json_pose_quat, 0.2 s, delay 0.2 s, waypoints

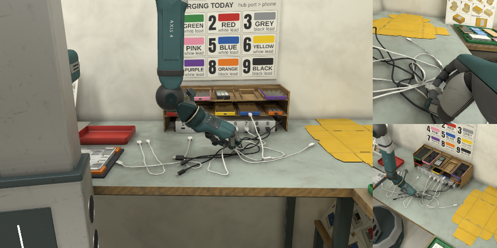R 81 -500 849, 43 -31 -85, -60 -80 0, 0, tips 18 35 106, 19 55 108, 7 44 63. Base. Camera -742 -263 1178, 95 -14 -29, -15 -99 -3
{"arm": {"position": [0.081, -0.500, 0.849], "rotation": [0.086, 0.912, -0.303, 0.262], "gripper": 0.000, "thumb": [0.018, 0.035, 0.106], "index": [0.019, 0.055, 0.108], "middle": [0.007, 0.044, 0.063]}, "base": [0.000, 0.000, 0.000]}

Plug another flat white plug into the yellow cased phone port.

{"arm": {"position": [0.129, -0.508, 0.881], "rotation": [0.073, 0.929, -0.254, 0.259], "thumb": [0.020, 0.054, 0.095], "index": [0.023, 0.036, 0.095]}, "base": [0.000, 0.000, 0.001]}
